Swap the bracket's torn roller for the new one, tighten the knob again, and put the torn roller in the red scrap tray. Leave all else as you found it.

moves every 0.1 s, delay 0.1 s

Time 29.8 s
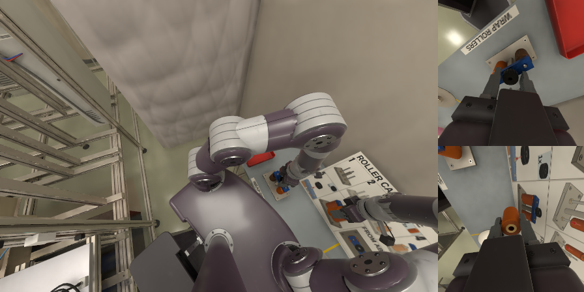C563 R622666258500600500593500536038e592548242 L575677295500600500537500593043e543557292

L499499500500556500500
L499499500500556500500
L499499500500556500500
L498499500500556500500
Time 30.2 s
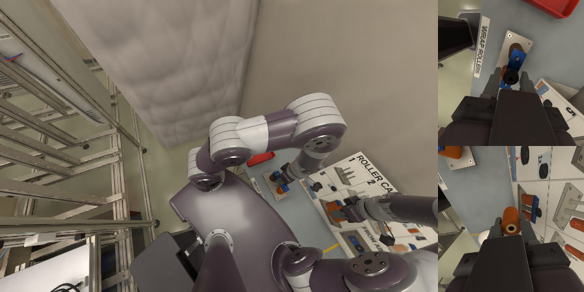C563 R622666258500600500593500536038e592548242 L576677295500600500590500543043e544557292

L498499500500556500500
L499499500500556500500
L499499500500556500500
L499500500499556500500
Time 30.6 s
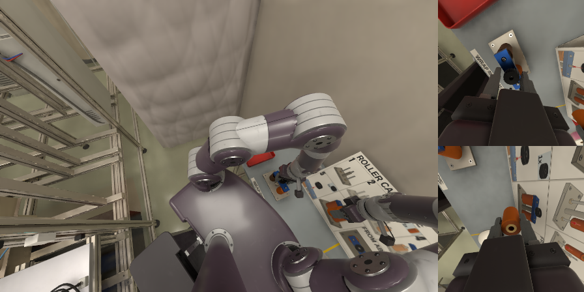C563 R622666258500600500593500536038e592548242 L576677295500600500593500462043e543557292

L498500500499556500500
L498499500500556499500
L499499500500556499500
L499499500500556500500
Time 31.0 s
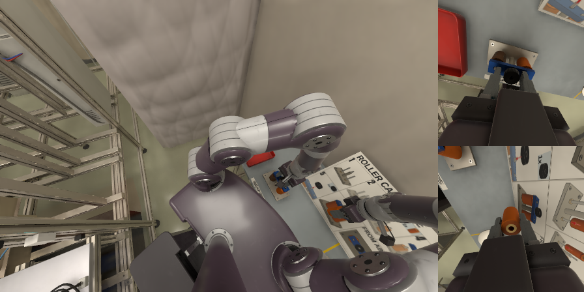C563 R622666258500600500593500536038e592548242 L575677295500600500535500406043e543557292

L498499500500556500500
L499499500500556499500
L499499500500556499500
L499499500501556500500
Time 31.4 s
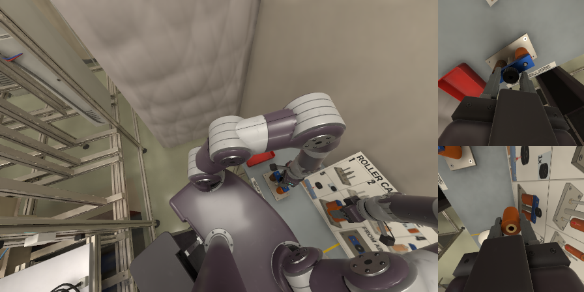C563 R622666258500600500593500536038e592548242 L575677295500600499454499411043e543557292

L498499500501556500500
L498500500500556499500
L499500500500556499500
L499499500500556500500
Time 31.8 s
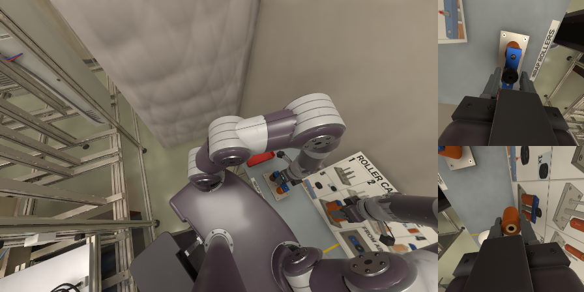C563 R622666258500600500593500536038e592548242 L575677295500600500403500475043e543557292

L499499500500556500500
L499499500500552499500
L498499500500533499500
L498499500500512500500
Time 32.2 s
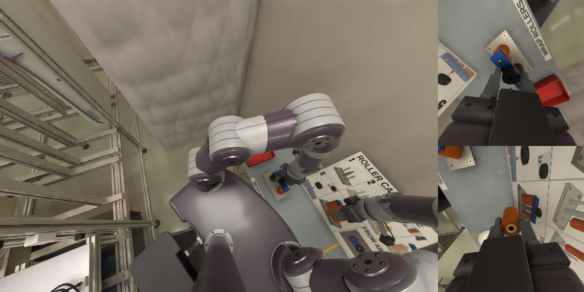C563 R622666258500600500593500536038e592548242 L576677295500600500415500553043e543558292

hold
L499499500500500500477
hold
hold
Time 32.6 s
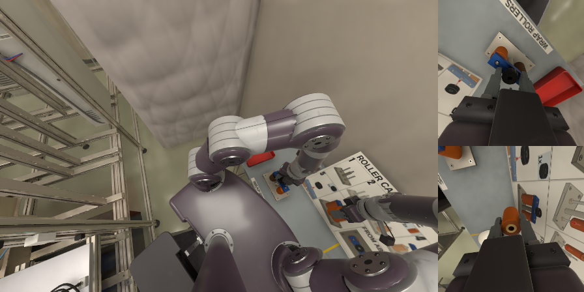C563 R622666258500600500593500536038e592548242 L576677295500600500422500562033e543558292

hold
L497499501500496500500
L497499501500477500500
L497499501500456500500
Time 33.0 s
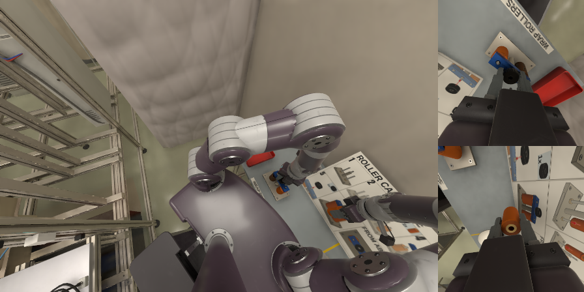C563 R622666258500600500593500536038e592548242 L576677295500600500420500560033e543557292

L497499501500445500500
L497499501500443501500
L497499501500443501500
L497499501500443500500
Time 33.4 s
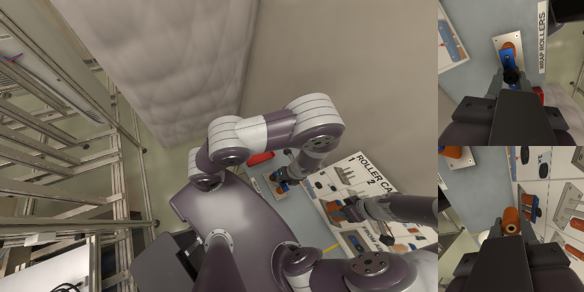C563 R622666258500600500593500536038e592548242 L576677295500600500400500493033e543557292

L497499501500442501500
L497499501499443501500
L497499501499443500500
L497499501499443501500
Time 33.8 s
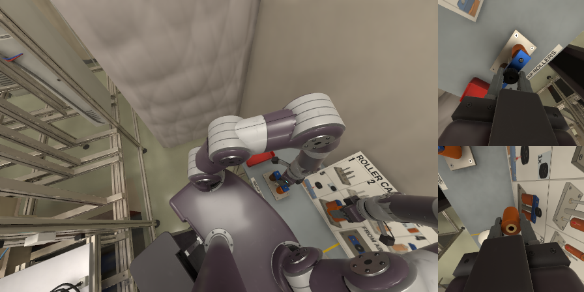C563 R622666258500600500593500536038e592548242 L576677295500600500439500421033e543557292

L497499501499443501500
L497499501499443501500
L497499501499443501500
L497499501499443500500
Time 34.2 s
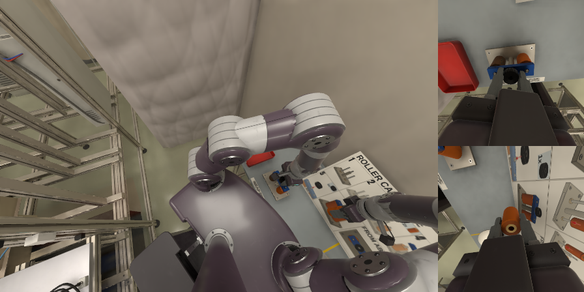C563 R622666258500600500593500536038e592548242 L576677295500600500517500401033e543557293

L497499501499443500500
L497499501499443500500
L497499501499443500500
L497499501499443500500
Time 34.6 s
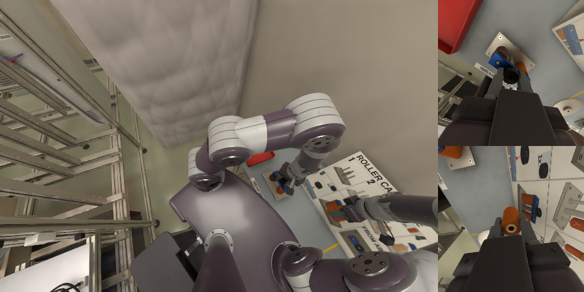C563 R622666258500600500593500536038e592548242 L575677295500600500584500446033e543557292

L497499501499443500500
L497499501500442500500
L497499501500442500500
L497499501500443500500
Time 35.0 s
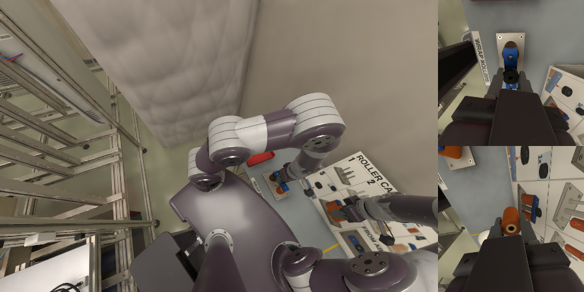C563 R622666258500600500593500536038e592548242 L575677295500600500596500527033e543557292

L497499501500443501500
L497499501500447501515
L497499501500466500510
L498499501500487500500
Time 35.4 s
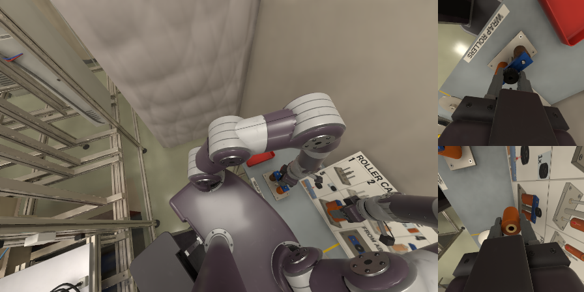C563 R622666258500600500593500536038e592548242 L575677295500600500547500588041e543557292

hold
hold
hold
hold
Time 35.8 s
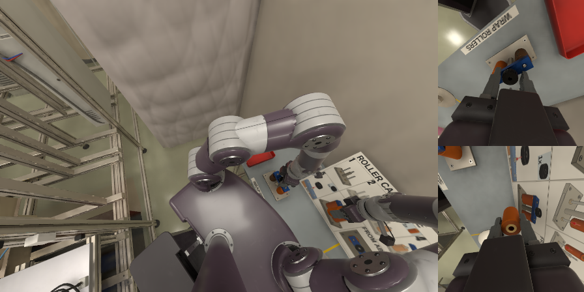C563 R622666258500600500593500536038e592548242 L576677295500600500537500593043e543557292

hold
L498499500500523500500
L498499500500546500500
L499500500500556500500
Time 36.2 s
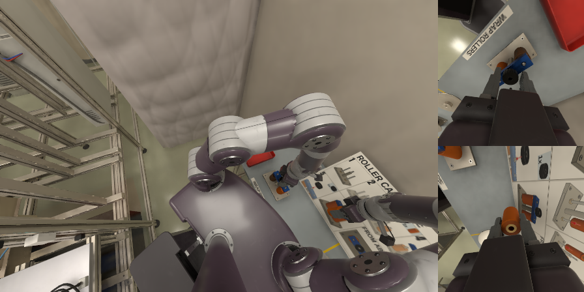C563 R622666258500600500593500536038e592548242 L575677295500600500557500582043e543557292

L499500500500556500500
L499499500500556500500
L498499500499556499500
L498499500499556499500
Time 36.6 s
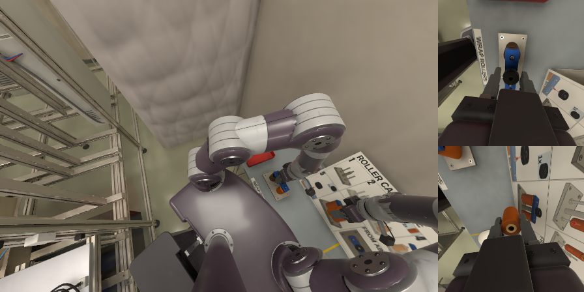C563 R622666258500600500593500536038e592548242 L576677295500600500599500513043e543557292

L499499500500556500500
L499499500501556500500
L499500500500556500500
L498499500500556500500
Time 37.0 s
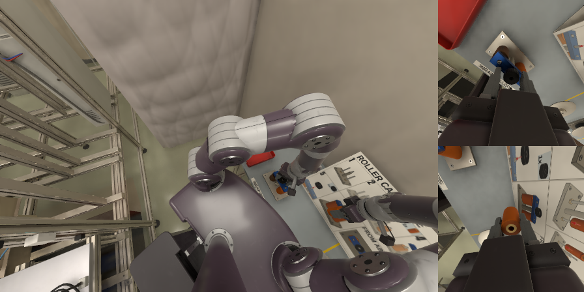C563 R622666258500600500593500536038e592548242 L576677295500600500576500436043e543557292

L498499500500556500500
L498499500500556500500
L499500500500556500500
L499500500500556499500
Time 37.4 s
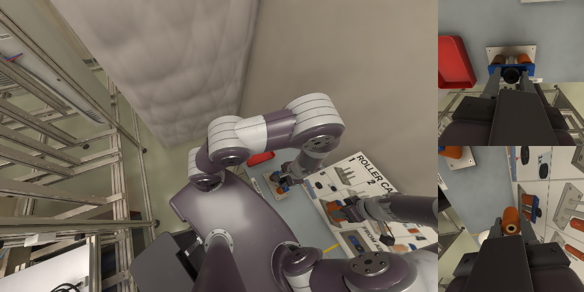C563 R622666258500600500593500536038e592548242 L576677295500600500504500400043e543557292

L498499500500556499500
L498499500500556500500
L499499500500556500500
L499499500500556500500
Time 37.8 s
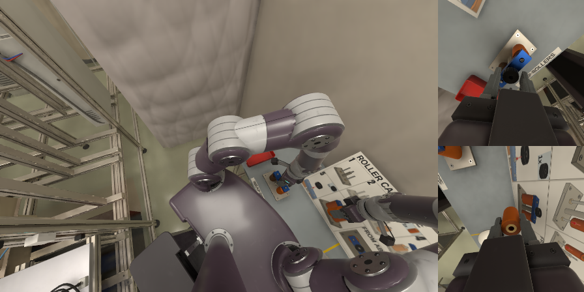C563 R622666258500600500593500536038e592548242 L576677295500600500429499430043e543557292

L498499500500556499500
L498499500500556499500
L499499500501556499500
L499499500501556499500
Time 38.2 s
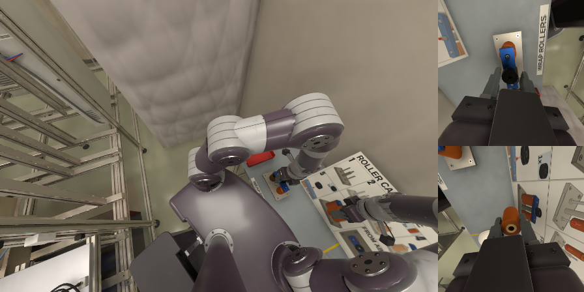C563 R622666258500600500593500536038e592548242 L575677295500600500400500506043e543557292

L499499500500552500500
L499499500500533500500
hold
hold
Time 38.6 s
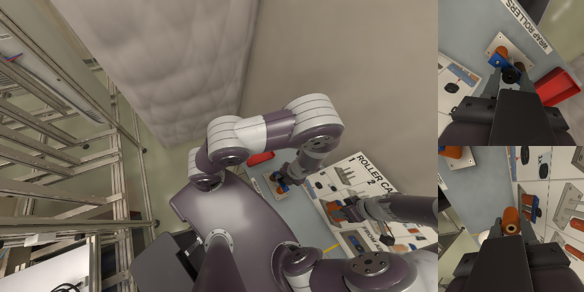C563 R622666258500600500593500536038e592548242 L576677295500600500421500562043e543557292

L498500500500500500477
hold
hold
hold
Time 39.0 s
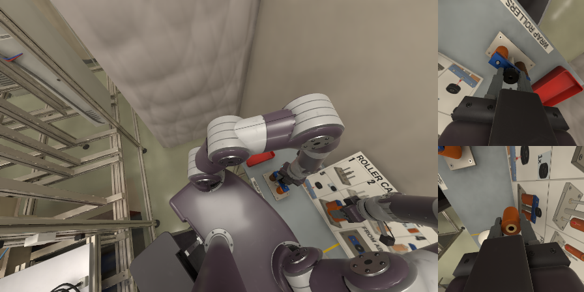C563 R622666258500600500593500536038e592548242 L576677295500600500422500562033e542558292

L497499500500495500500
L497499500500476500500
L497499500500456500500
L497499500499446500500
